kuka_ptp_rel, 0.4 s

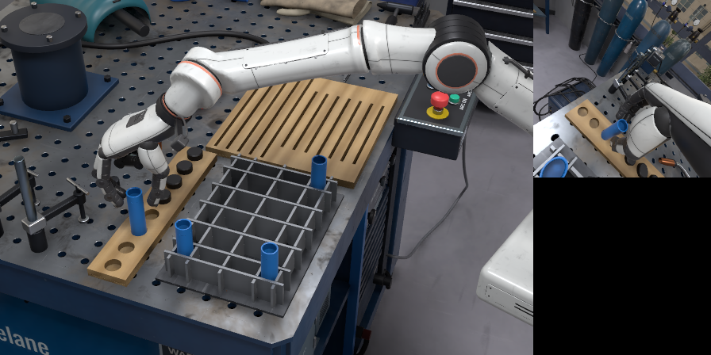R joints -33 49 56 -14 44 -8, 753 467 104, 0 0 -100, 86 51 0, 42, tips 21 35 177, 33 98 178, 9 98 178, -14 57 94, -30 55 84. Torso joints 542. Base. Camera -189 1246 1129, 49 -60 -63, -78 -63 0

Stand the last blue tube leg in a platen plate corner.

PTP_REL {A1 0.02, A2 0.50, A3 0.52, A4 0.30, A5 -1.20, A6 0.36}
GRIP(41.4)
